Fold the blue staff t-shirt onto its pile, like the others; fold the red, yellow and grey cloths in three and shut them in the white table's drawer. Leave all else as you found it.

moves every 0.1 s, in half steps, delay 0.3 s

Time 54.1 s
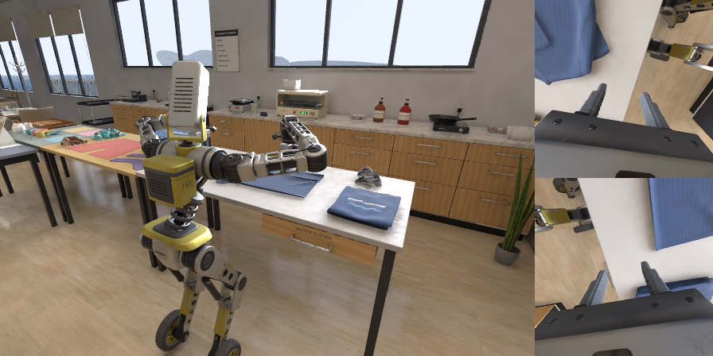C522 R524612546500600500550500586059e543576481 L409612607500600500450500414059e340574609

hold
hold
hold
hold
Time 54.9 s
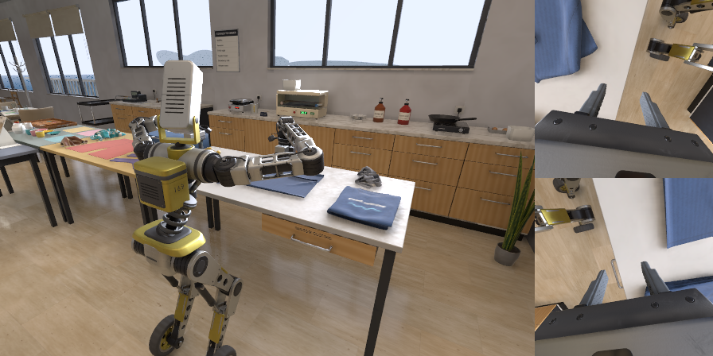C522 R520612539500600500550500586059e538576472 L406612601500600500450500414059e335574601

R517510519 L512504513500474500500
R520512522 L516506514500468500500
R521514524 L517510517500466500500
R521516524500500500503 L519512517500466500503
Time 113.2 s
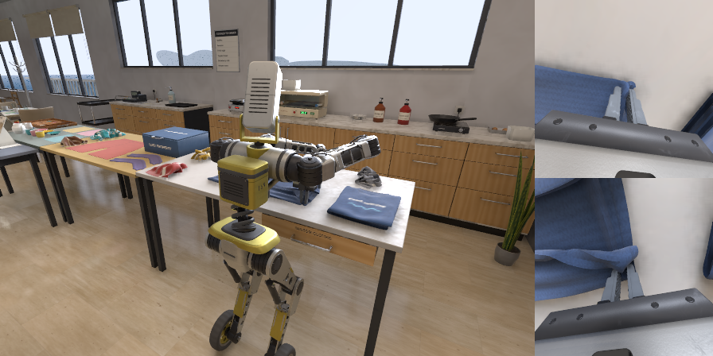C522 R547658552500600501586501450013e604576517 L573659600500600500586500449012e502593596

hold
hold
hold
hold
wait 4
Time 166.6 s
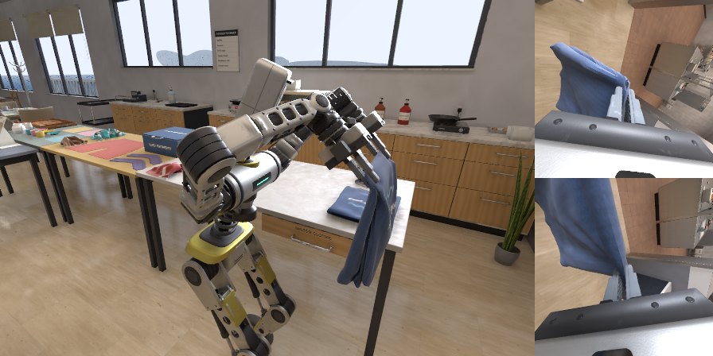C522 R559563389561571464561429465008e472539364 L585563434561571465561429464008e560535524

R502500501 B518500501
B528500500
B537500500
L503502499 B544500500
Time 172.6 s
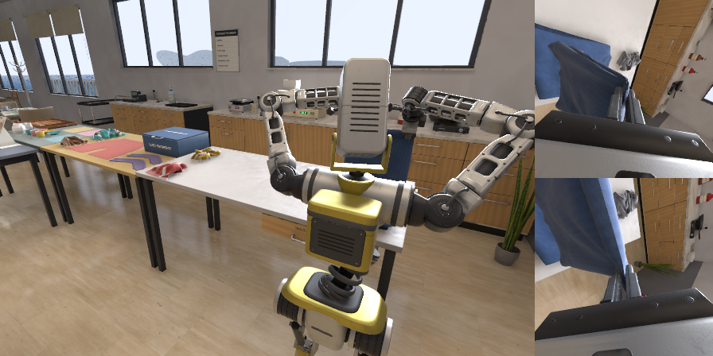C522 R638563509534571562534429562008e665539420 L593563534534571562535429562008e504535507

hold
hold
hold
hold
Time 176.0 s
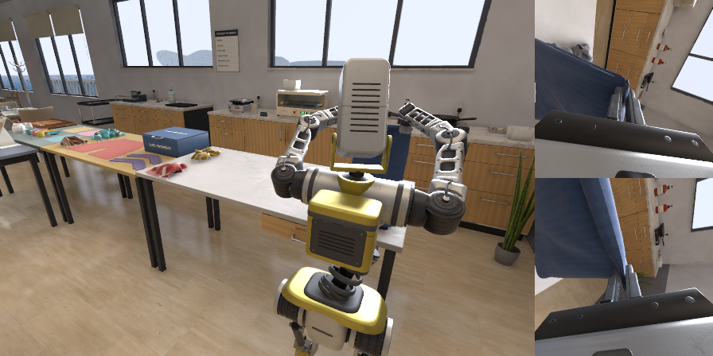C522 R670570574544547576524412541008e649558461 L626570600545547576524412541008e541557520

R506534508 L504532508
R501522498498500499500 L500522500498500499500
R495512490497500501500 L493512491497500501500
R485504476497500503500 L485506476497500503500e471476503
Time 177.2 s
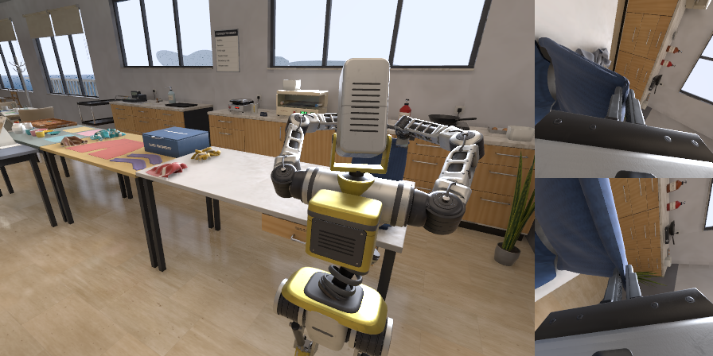C522 R664584564543553573527415546008e657558455 L620584590543553573527415546008e530556523

R479522463494500504500 L477522462492500504500
R479526463492500504500 L477524462492500504500
R479524463492500504500 L481526464494500504500
R480524466494500504500 L480526467494500504500
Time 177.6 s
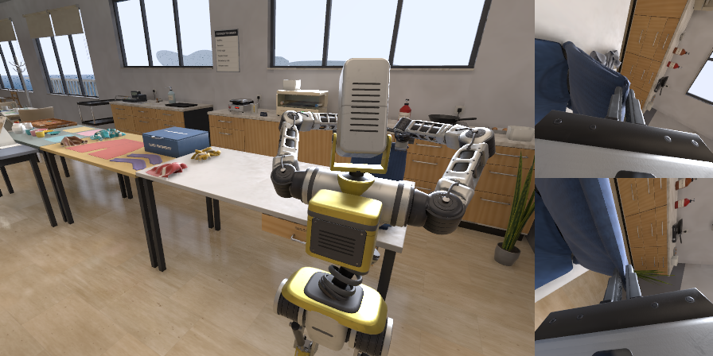C522 R659588556541558571529418550008e660555450 L615588582542558570529418550008e524553522

R483524471494500504500 L483524471494500504500e484492497
R486520478495500502500 L487518476495500502500
R491514482496500501500 L491512482496500501500
R495508490 L494508492
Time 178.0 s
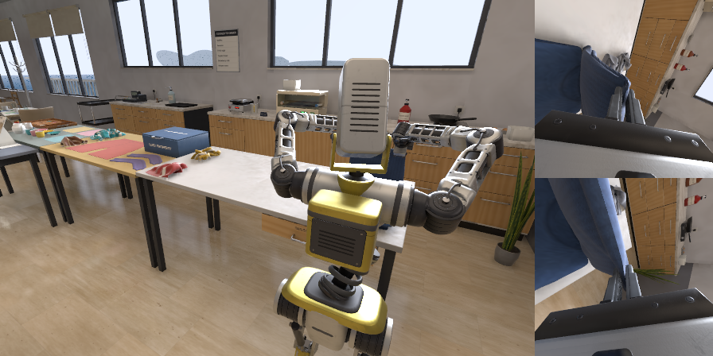C522 R655593548539562568532422554008e663555446 L610593574540562568532422553008e518553523

hold
L500502500499500502500
hold
L500500500
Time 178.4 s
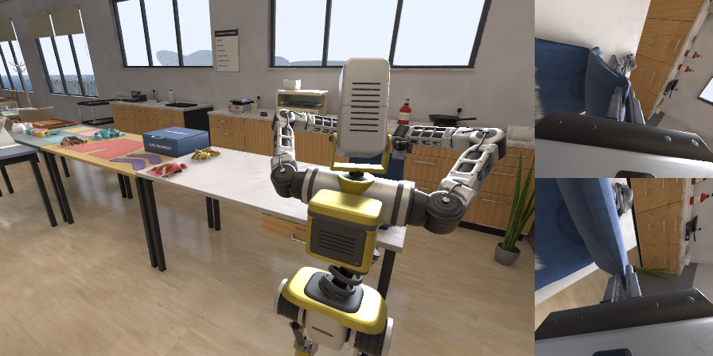C522 R653596545539564566532423555008e664554444 L609596571539564566532423555008e516552522

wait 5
R496504492499500502500 L494504492
R491510484497500501500 L489510483497500501500
R486514474495500502500 L485514476495500502500
R482518468495500502500 L483518469495500502500
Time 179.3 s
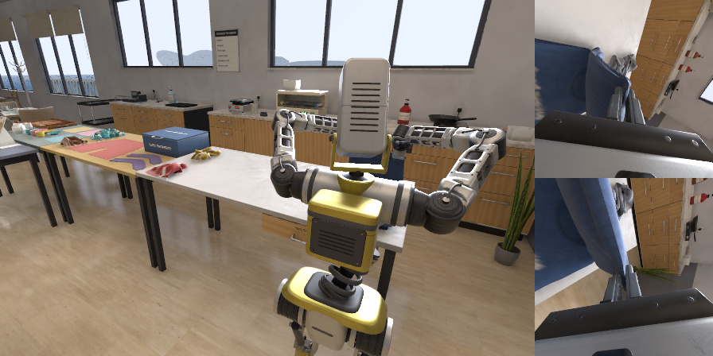C522 R653596545539564566532423556008e664555444 L609596571539564566533423555008e517552522

R482522466495500502500 L480522466495498502500
R482522468495500502500 L480522467495498502500
R482522468495500502500 L482522468494500504500e487494495
R482524468494500504500 L482524468494500504500
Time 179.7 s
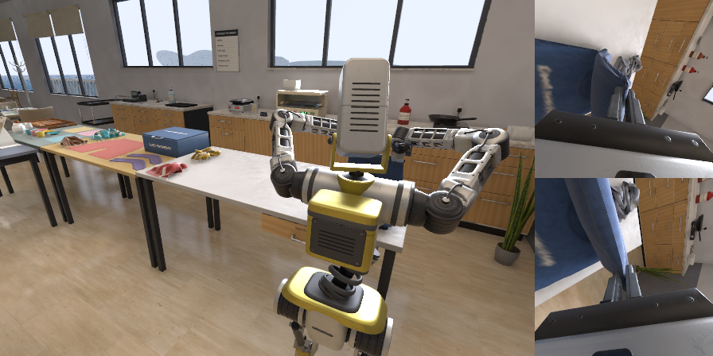C522 R650599540538567564533425558008e666554443 L606599566538567564534425557008e514552522

R483524469494500504500 L483524469495500502500
R483524469495500502500 L483526471495500502500
R482526468495500502500 L483526471494500504500
R483526471492500504500e501496496 L483526469494500504500e488518509
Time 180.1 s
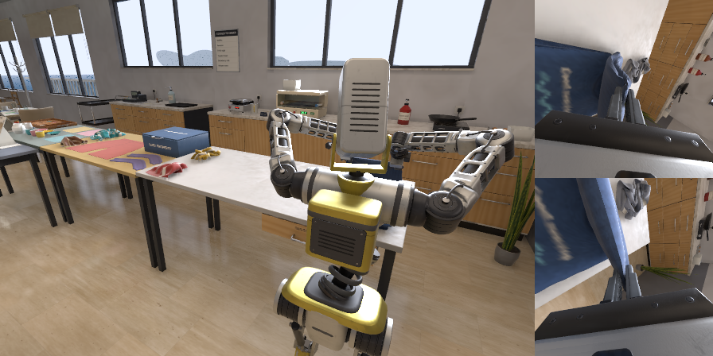C522 R646604533536570562535428560008e667555441 L601604558536570562535428560008e511552522

R485526471492500504500 L483526471493500502500e483538517
R482526473494500504500 L482528473493500502500e484550522
R483528471492500504500 L482528473494500504500e489550519
R483530469492500504500 L483528471494500506500e492548516
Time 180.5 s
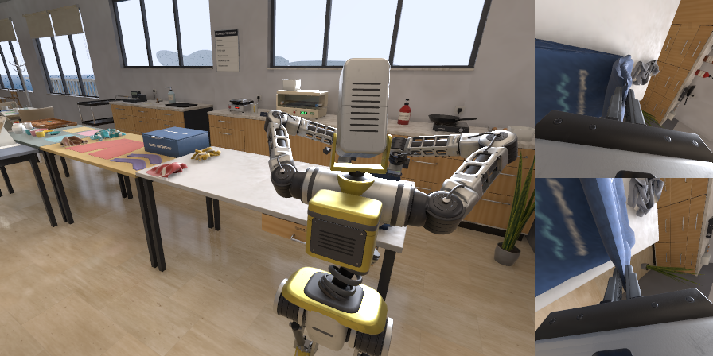C522 R642610526534573559537432563008e668555439 L598610552534573559537432563008e508554523

R483530471492500504500 L485528471492500504500e493548514
R484530473492500504500 L484530473492500504500e491548514
R484532473492500506500 L484532473492500504500e493550513
R484532473492500506500 L484532473492500504500e497550509
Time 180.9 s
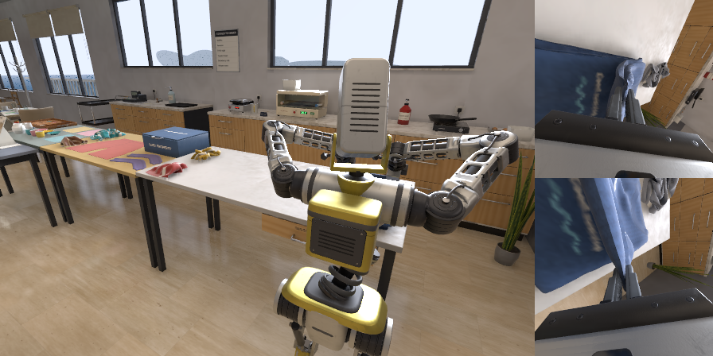C522 R638616519532577555539436566008e669556439 L594616545532577555539436566008e505565527

R484532473492500504500 L484532473492500504500e495546507
R486532474492500504500 L486532474492500504500e502548505
R487532476492500504500 L487534476494500506500e500552506
R487534476492500504500 L486534478494500504500e497544503
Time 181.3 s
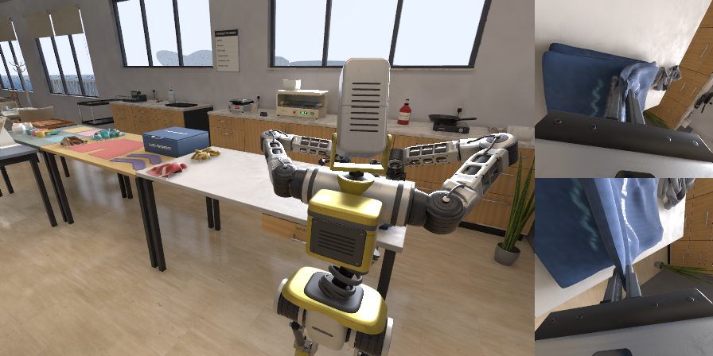C522 R634623513530581551541441570008e670558439 L590623539530581551541441570008e504576530

R487536476492500504500e502506505 L487536476492500504500e497544501
R486536478494500504500e501516509 L486536478494498504500e499546497
R488536481494500504500 L488538479494500504500e501544498
R490536481494500504500 L490536481495500502500e497538497
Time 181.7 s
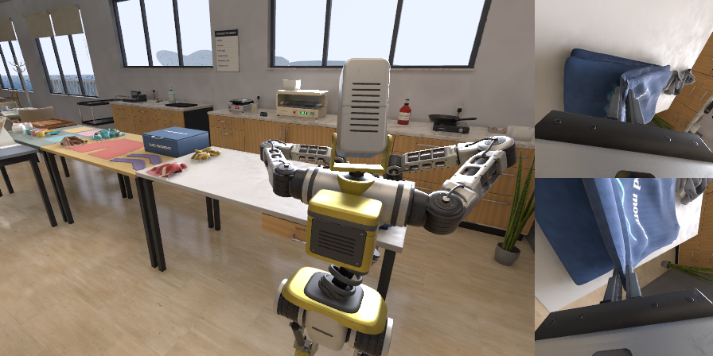C522 R631631508528584546542446573008e670560441 L587631534528584547543446572008e503586531

R490536481495500502500 L491534484495500502500e499534496
R492532487495500502500 L492532487495500502500e499526496
R494524492 L495526490495500502500e497522497
R498516493497500501500 L496518492
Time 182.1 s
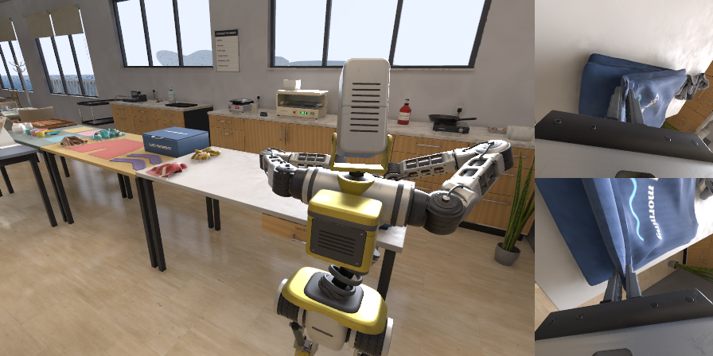C522 R629639503525587543544450575008e671564443 L584639529525587543544450575008e503596530

R498510495
hold
L500502500
hold
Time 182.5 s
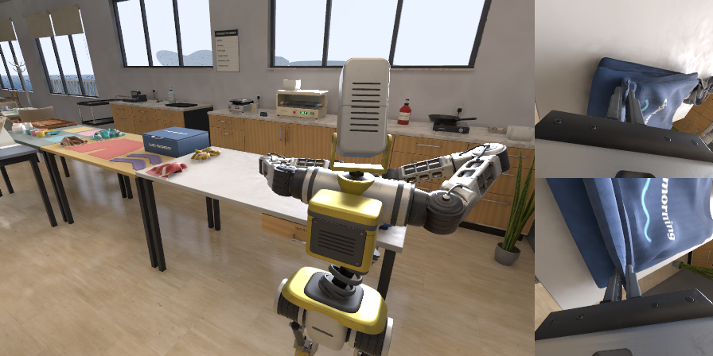C522 R627644501524588541545453576008e670566445 L583644527524588541544453576008e502601530

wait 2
R499496496500500500519 L497496497500500500519
R495492490500500500528 L494492492500500500528e494506500
R491490484 L491490484500506500500e492506497
R488492479 L489492477500512500500
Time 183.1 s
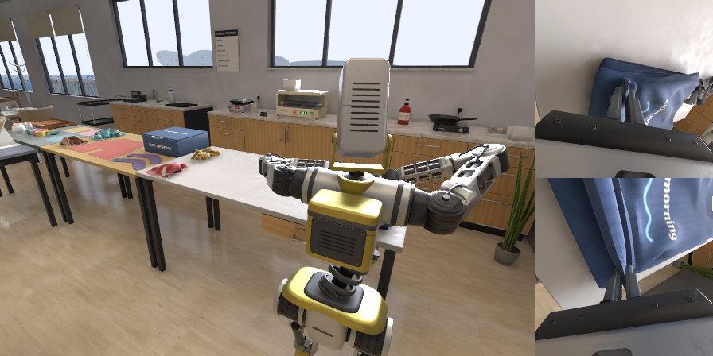C522 R627645501524588541545453576008e670566445 L583645527524588541545453576008e502601530

R486494474 L487494472500518500500
R483494471500500500505 L485494469499522502505
R485492476 L488492474499522502500
R490488481500500500503 L492486480500522500503
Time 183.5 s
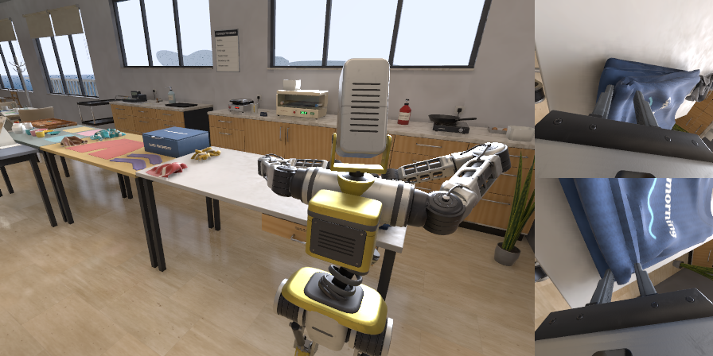C522 R625643498524588541545453576036e670565444 L581643524526588540548452574036e500602529

R492474487 L495474485500520500500
R493460491498500499503 L495460490500518500503
R496444494e497462480 L499444491498518499500
R498430495500500500503e501458468 L498430493498518499503
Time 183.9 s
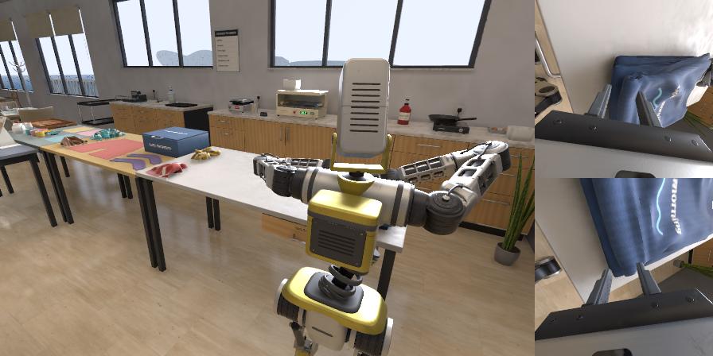C522 R622641492524588541545453576044e670564444 L578641518532588535560453565044e495600528

R498418495e501458462 L500418494500518500500
R499418497e497462465 L499418496500516500500
R500448500 L501448498500510500500
R500484500 L500484500
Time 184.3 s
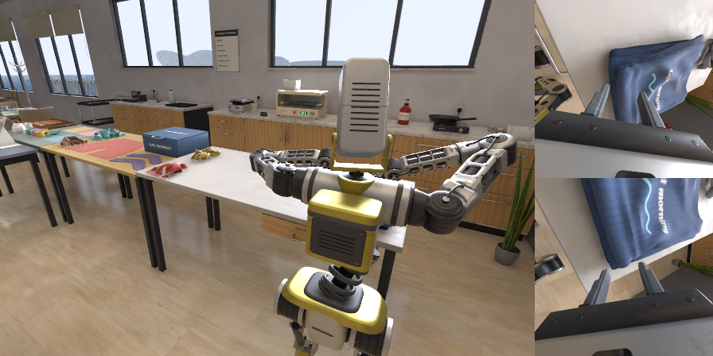C522 R621629491524588541545453576050e670556439 L578629516537588529568453556050e493594528

hold
hold
hold
hold
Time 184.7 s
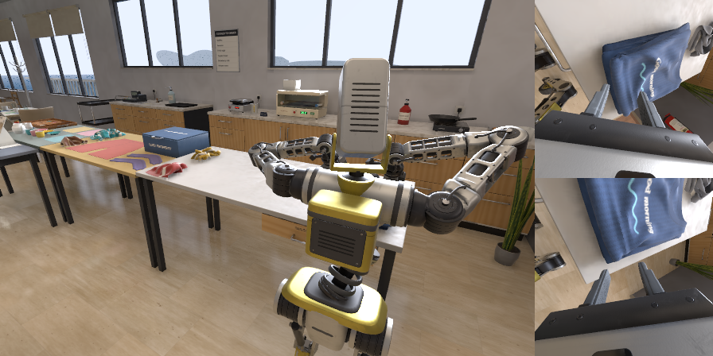C522 R621617490524588541544453576050e669551434 L578617515539588527573453550050e493588528

hold
hold
R499500502
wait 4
B501500498
B501500496
R502500501 B502500494
B502500492
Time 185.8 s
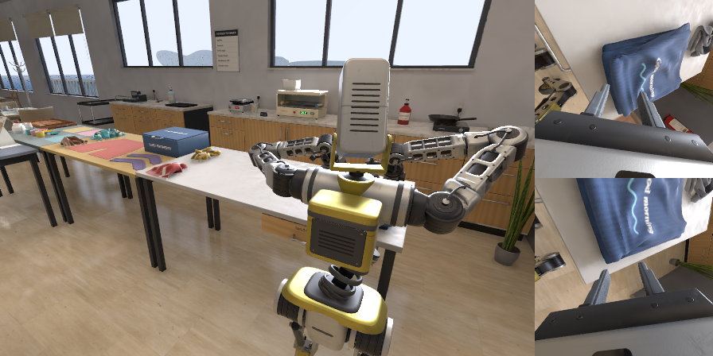C522 R621617490524588541544453576050e669551434 L578617515539588527573453550050e493589528

B503500490
B504500489
B504500488
B504500486
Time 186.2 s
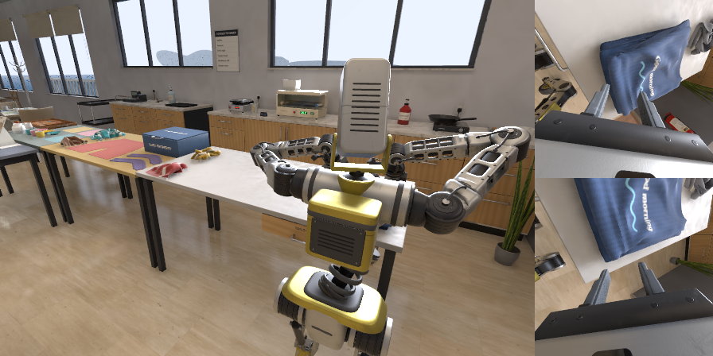C522 R623617490525588540546453575050e670551433 L580617515539588526573453549050e495589530

B505500485
B505500484
B505500484
B505500483
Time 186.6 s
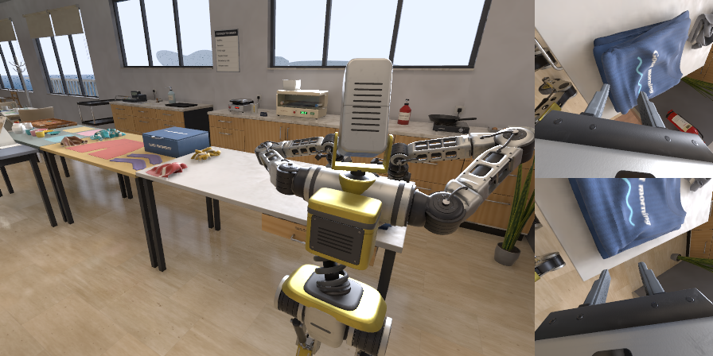C522 R626617489526588539549453573050e671551430 L584617516540588524575453546050e500589534

B506500483
B506500483
B505500484
B504500485
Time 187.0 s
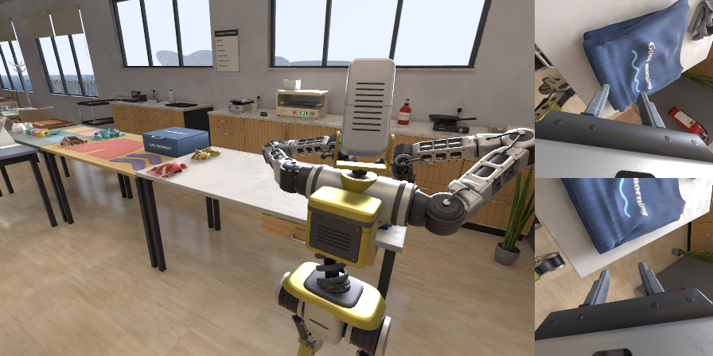C522 R631617487528588538552453571050e673551426 L590617517541588522578453542050e507589539

B504500485
B505500486
B504500488
B503500490
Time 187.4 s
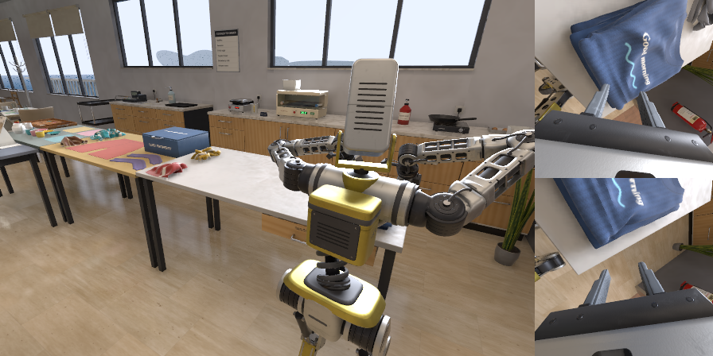C522 R635617486530588536556453568050e674551422 L596617517543588520580453538050e514589543

B503500491
B503500492
B502500494
hold
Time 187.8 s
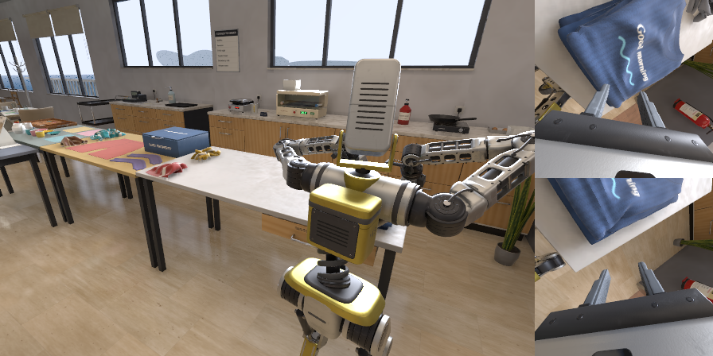C522 R639617484531588535558453566050e675551419 L601617517543588518581453535050e520589546

B500500499
hold
hold
hold
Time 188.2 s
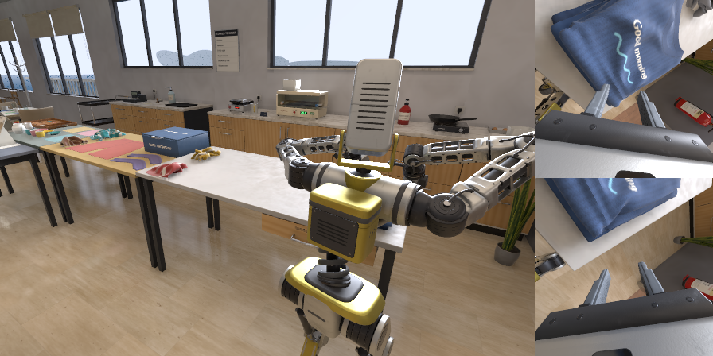C522 R640617483532588535560453565050e675551418 L603617517544588518582453534050e523589548

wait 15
B500500494
B500500482
B500500469
L503500499 B500500457
R501500498 B500500446
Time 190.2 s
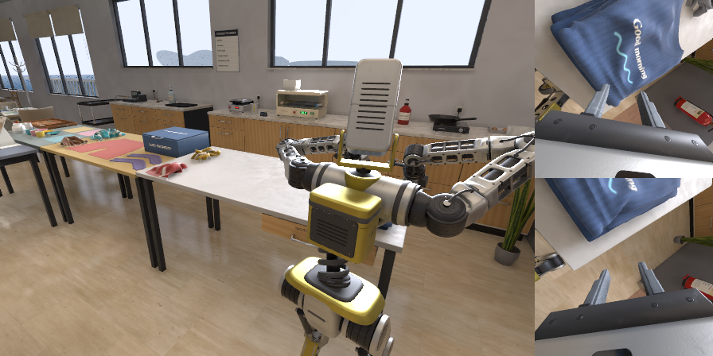C522 R641617483532588534560453564050e675551417 L604617517544588517582453533050e524589548

B500500438
B500500432
B500500428
B500500427
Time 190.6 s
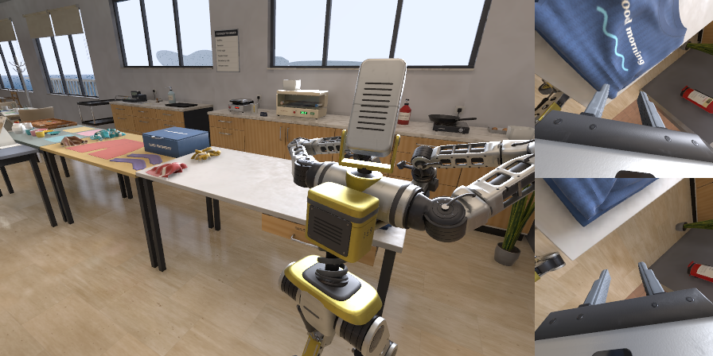C522 R647617473536588530568453556050e673551403 L615617511546588512585453522050e540589552

R501500498 B500500429
B500500434
R500500500 B500500440
B500500449
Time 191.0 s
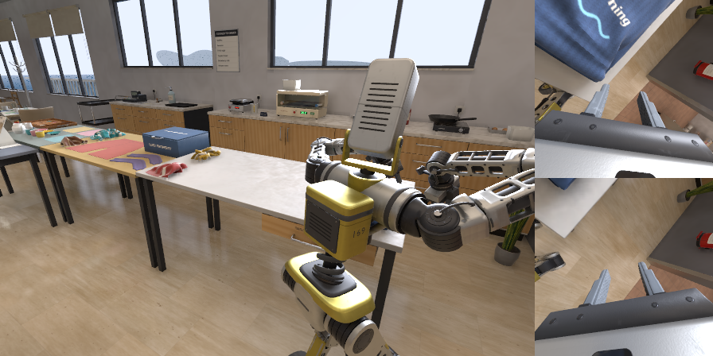C522 R655617453542588521579453540050e665551380 L632617497547588501588453503050e567589554

B500500460
R499500502 B500500472
B500500485
R501500503 L499500502
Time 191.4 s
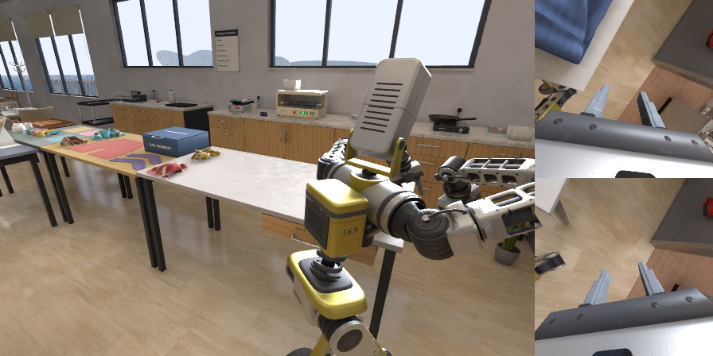C522 R658617435545588513585453525050e654552361 L644617483546588493587453486050e591589551

hold
hold
hold
L493498519504502501500
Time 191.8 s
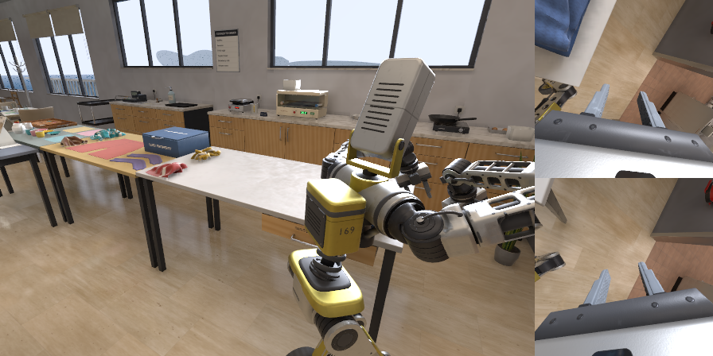C522 R659617430546588511586453520050e651551357 L647617479546588490586453482050e598589550

L487494544509504505500
L479492565514506507500
L477492577518508509500
L477494583518508510500
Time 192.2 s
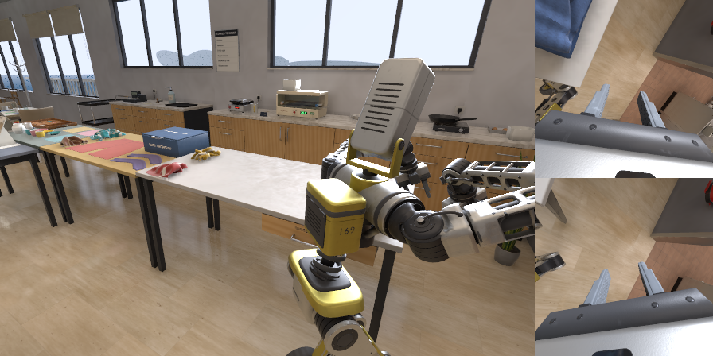C522 R659617430546588511586453520050e651552357 L646617481546589491586454481050e596588551

L478494586518508510500
L479496584519508511500
L481496584520508509500
L483496585520506509500
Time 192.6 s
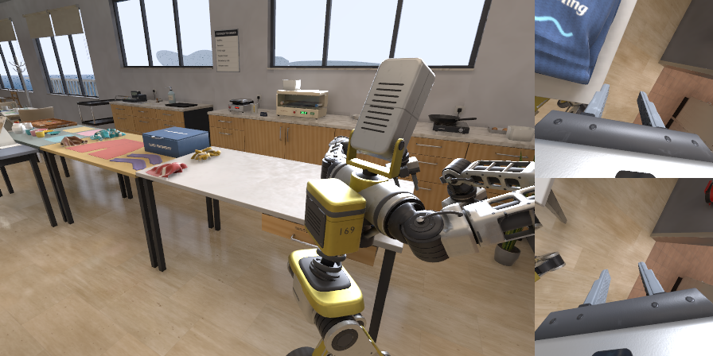C522 R659617430546588511586453520050e651552357 L642615497540592499588462471050e584587556

L485498584519506511500
L488498583518508510500
L487500585518508509500
L490500583520508509500
